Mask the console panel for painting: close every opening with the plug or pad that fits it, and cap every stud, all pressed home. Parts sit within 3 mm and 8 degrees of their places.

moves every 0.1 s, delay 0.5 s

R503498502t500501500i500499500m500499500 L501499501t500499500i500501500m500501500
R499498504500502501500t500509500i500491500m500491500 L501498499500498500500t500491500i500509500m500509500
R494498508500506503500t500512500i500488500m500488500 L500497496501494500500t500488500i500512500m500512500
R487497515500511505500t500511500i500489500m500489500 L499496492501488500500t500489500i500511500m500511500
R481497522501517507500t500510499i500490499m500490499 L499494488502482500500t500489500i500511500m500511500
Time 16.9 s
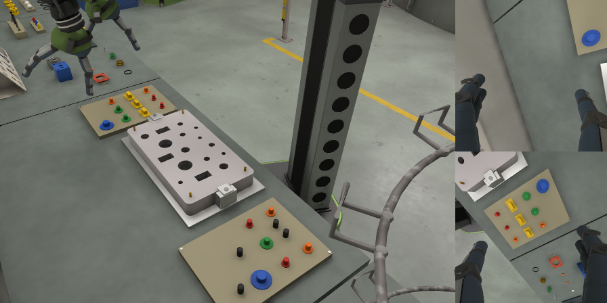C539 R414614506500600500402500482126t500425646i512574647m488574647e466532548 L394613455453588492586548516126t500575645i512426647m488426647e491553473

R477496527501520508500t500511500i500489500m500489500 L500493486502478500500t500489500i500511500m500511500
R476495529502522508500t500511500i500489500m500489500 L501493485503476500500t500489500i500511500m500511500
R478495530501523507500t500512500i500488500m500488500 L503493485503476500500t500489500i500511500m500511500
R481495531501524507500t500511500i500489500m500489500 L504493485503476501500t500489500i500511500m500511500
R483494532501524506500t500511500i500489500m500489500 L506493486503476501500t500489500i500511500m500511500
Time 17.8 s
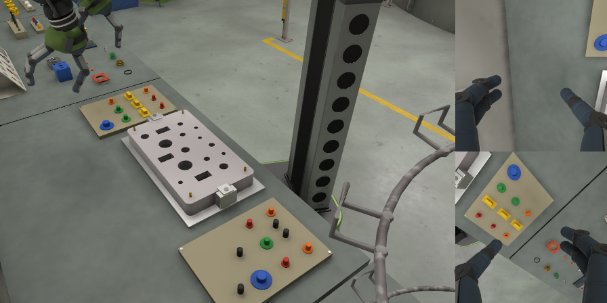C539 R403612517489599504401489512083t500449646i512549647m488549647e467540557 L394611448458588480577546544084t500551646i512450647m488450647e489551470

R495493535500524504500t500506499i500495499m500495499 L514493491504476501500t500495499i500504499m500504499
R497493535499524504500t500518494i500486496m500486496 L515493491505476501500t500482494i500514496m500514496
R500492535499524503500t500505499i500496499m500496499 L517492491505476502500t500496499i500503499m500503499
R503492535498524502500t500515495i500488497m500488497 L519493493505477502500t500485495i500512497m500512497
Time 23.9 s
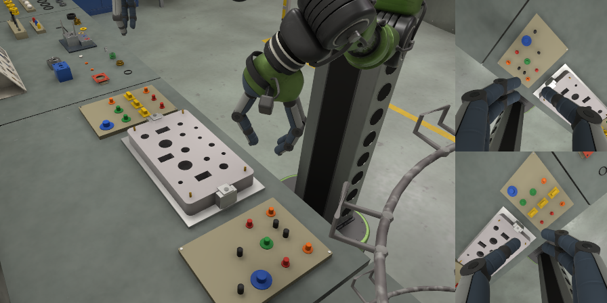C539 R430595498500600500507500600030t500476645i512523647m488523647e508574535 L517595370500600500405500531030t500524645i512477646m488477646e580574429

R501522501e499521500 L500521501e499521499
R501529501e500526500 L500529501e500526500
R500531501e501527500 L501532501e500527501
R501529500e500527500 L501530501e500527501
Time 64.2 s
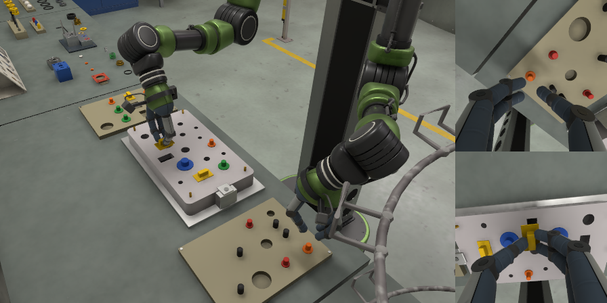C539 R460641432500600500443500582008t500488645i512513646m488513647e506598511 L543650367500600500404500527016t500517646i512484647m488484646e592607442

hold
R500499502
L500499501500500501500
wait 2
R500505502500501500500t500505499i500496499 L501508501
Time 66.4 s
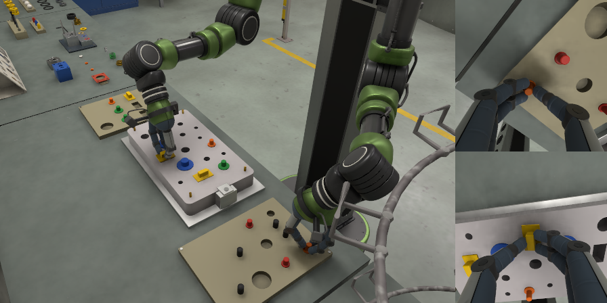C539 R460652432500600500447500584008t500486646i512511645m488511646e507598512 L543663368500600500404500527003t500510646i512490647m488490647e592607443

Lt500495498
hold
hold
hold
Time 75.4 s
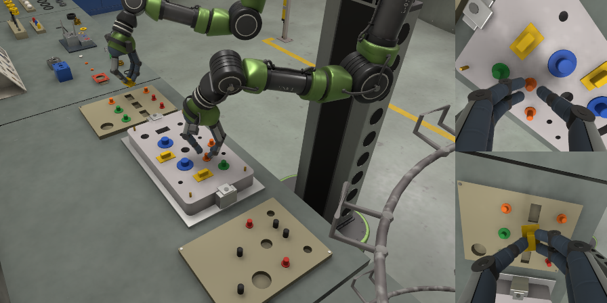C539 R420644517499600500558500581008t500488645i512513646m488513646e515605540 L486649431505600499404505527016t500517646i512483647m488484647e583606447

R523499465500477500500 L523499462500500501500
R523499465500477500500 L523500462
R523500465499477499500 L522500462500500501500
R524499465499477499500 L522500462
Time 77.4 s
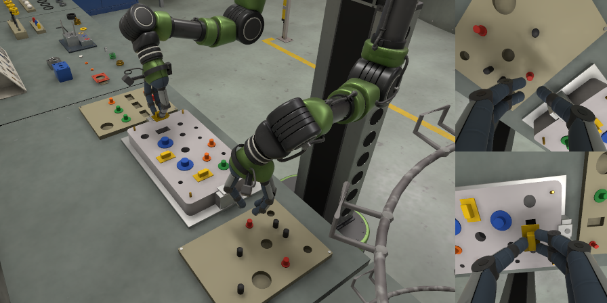C539 R453641463499600500443499582008t500488645i512513646m488513646e512603527 L512650384500600500404500527016t500517646i512484647m488484646e587606442

hold
hold
hold
R500505502 L500508501
R500511503t500504499m500496499 L500516501
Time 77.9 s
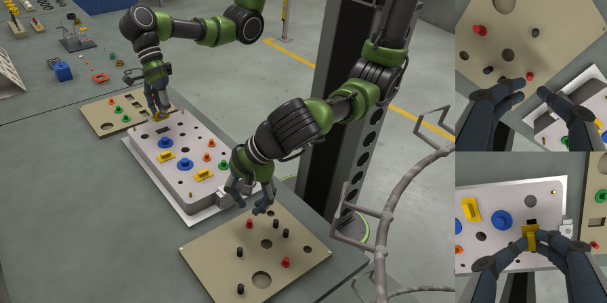C539 R453641463500600500443500582008t500488645i512513646m488513646e512603527 L512650384500600500404500527016t500517646i512484647m488484646e588606442

R500519503500501500500 L500524501
R501522502 L500525500
R501520501500501500500t500504499i500497499 L500524500
R501516500 L501520501
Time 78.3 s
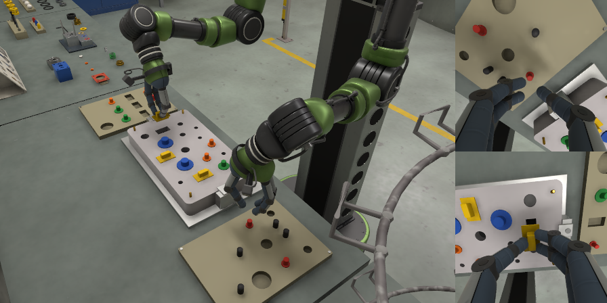C539 R453641463500600500443500582008t500488645i512513646m488513646e512603527 L512650384500600500404500527016t500517646i512484647m488484646e588606442

R501511500m500497499 L501514501
R501509501 L501508501t500496500i500504500m500504500
R501507501 L500504501t500495500i500505500m500505500
R501506501 Lt500495500i500505500
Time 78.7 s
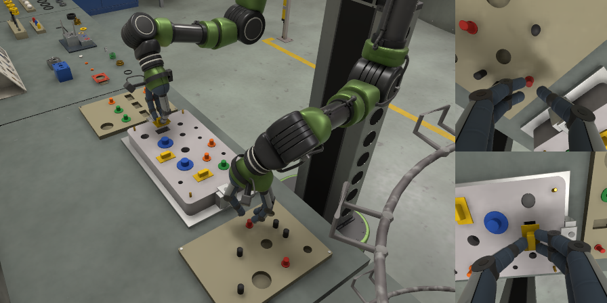C539 R453648464500600500444500583008t500487646i512513646m488513647e514604528 L512658384500600500404500527016t500517646i512484647m488484646e588606442

R501507501 Lt500495500i500505500m500505500
R501509501 Lt500495500i500505500m500505500
R501511501 Lt500495500i500506500m500505500
R500512502 Lt500500499i500501500m500505500
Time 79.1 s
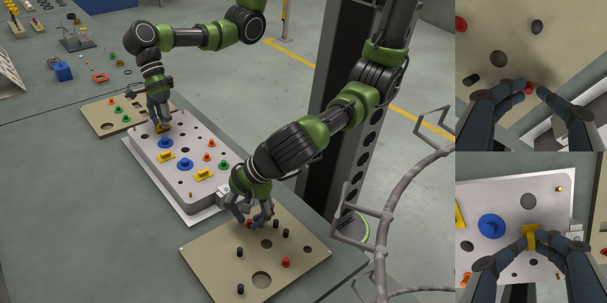C539 R453652464500600500444500583008t500487646i512513646m488513647e514604528 L512662384500600500404500527013t500515646i512486647m488485647e588606443

L500500500t500497499i500502499m500502499
Lt500495498i500503498m500503498
hold
hold
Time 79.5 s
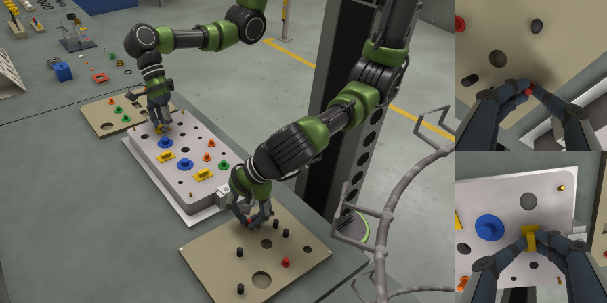C539 R453653464500600500444500583008t500487646i512513646m488513646e514604528 L512663384500600500404500527002t500510646i512491647m488490647e588606443

Rt500505498i500499500 Li500503499
hold
hold
hold
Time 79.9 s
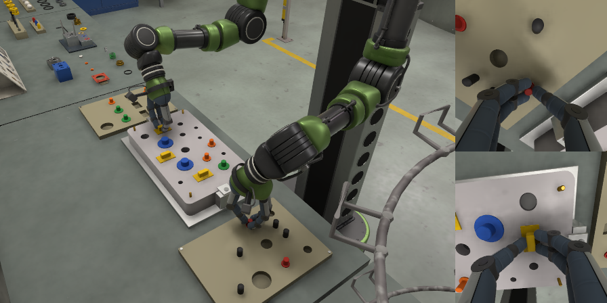C539 R453654464500600500444500583009t500487646i512512646m488512646e514604528 L512663384500600500404500527001t500509646i512492647m488491647e588606442

L498500501
hold
hold
hold
R501505502t500504499m500498500 L500494501
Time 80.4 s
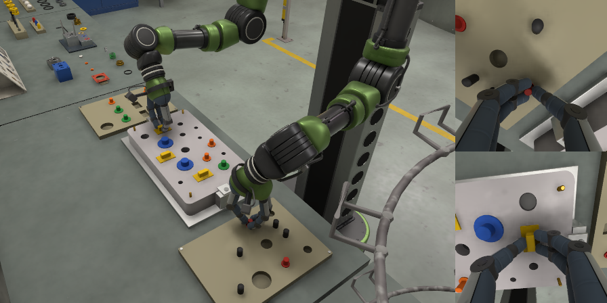C539 R453654464500600500444500583009t500486646i512512645m488512645e514604528 L512663384500600500404500527000t500509646i512492647m488491647e588606442

R500500502t500501500m500499500 L500487501
R500498502t500499500i500501500m500501500 L499476502
R500497502t500498500i500502500m500502500 L499467504
R501491502t500497500i500504500m500504500 L497459513
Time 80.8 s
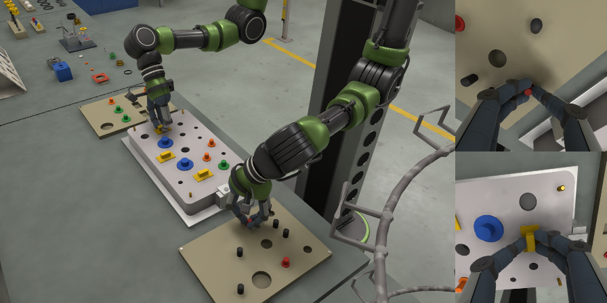C539 R453654464500600500444500583009t500486646i512512645m488512645e514604528 L512663384500600500404500527000t500509646i512492647m488491647e588606442

R500484502500501500500t500497500i500503500m500503500 L495457523
R493477507500505500500i500501500 L492462535
R483475514500511500500m500499500 L489471545
R472480522500516500500i500500501m500500501 L486481551
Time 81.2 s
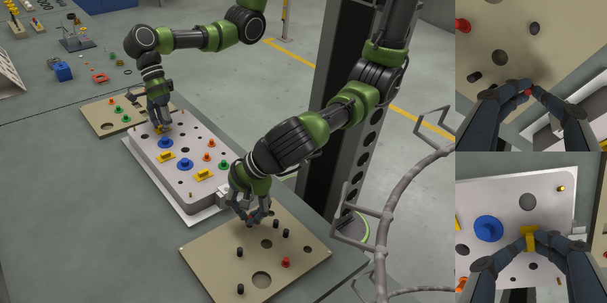C539 R453654464500600500444500583011t500485646i512513645m488513646e514604528 L511656384500600500404500527000t500509646i512492647m488491647e588607442

R464488527500520500500i500501501 L484489555
R460495531500522500500t500501500m500501501 L484495556
R459498532500522501500 L485498556
R459499532500522501500 L485499556
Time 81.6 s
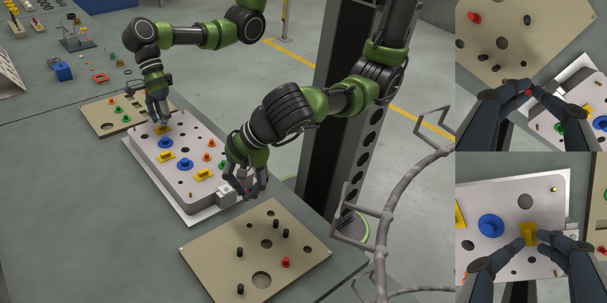C539 R452648465500600500446500584016t500482646i512515646m488516646e514604528 L509645392500600500404500527000t500509646i512492647m488491647e589607444

R460500531500522501500 L485499555
R460503530500522500500 L487500552
R463506529500522500500 L488500546
R471512523500519500500 L490500537
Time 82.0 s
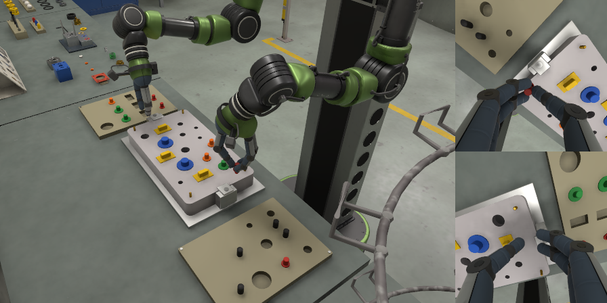C539 R440644474501600500467500594017t500482646i512516646m488516647e510603529 L504641410500600499404500527000t500509646i512492647m488491647e592607448

R480514516500515501500 L493499528
R490512508 L496499517
R497506504501504501500
hold
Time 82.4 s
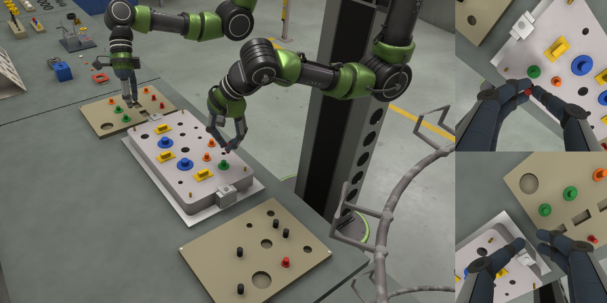C539 R426645484501600500492500600016t500483646i512516646m488516647e506602531 L499641428500600499404500527000t500509646i512492647m488491647e595607450

L501500500
hold
hold
hold
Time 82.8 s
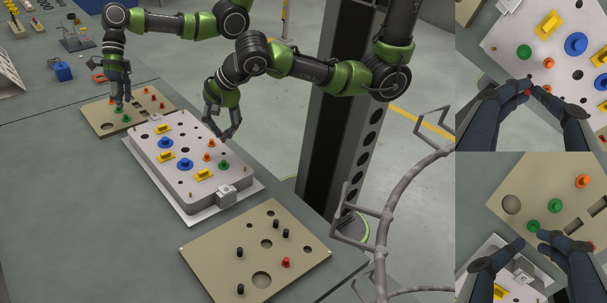C539 R419649490500600499509501600016t500483646i512516646m488516647e503601532 L497641438500600500404500527000t500509646i512492647m488491647e596607450

hold
R502499499 L503500500
hold
hold
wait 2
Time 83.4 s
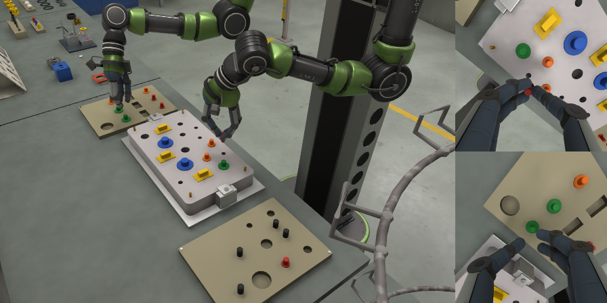C539 R419650490500600500509500600016t500483646i512516646m488516647e503601533 L496641438500600500404500527000t500509646i512492647m488491647e595607450

R500507500 L500506500500500499500
R500516500 L500514500499500498500
R500524501 L499520500499500497500
R501526501 L500521500499500497500
R501524501 L500518500
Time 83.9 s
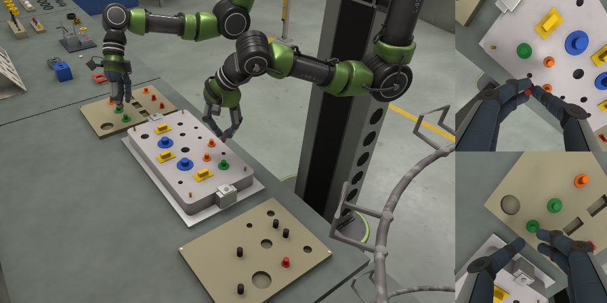C539 R419649490500600500509500600016t500483646i512516646m488516647e503602532 L497641438500600500404500527000t500509646i512492647m488491647e596607450

R502520500 L501514500
R501513500 L502511500
R501508500t500505499i500496500m500496500 L502509500
Rt500506499m500495500 L502509500
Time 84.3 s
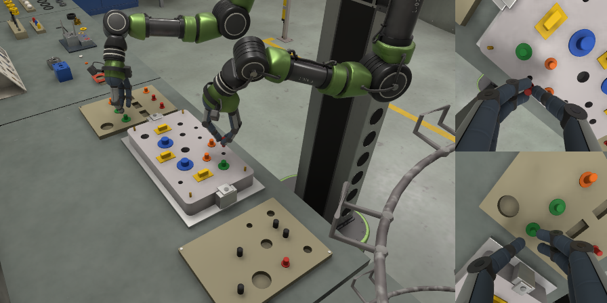C539 R419656490500600500509500600016t500483646i512516646m488516647e503602533 L496646438503600499404503527000t500509646i512492647m488491647e595607450

Rt500506500i500495500m500495500 L501509500
R501500500t500505500i500495500m500495500 L502511500
Rt500505500i500495500m500495500 L502512500
Rt500500499i500498500m500494500 L502513500
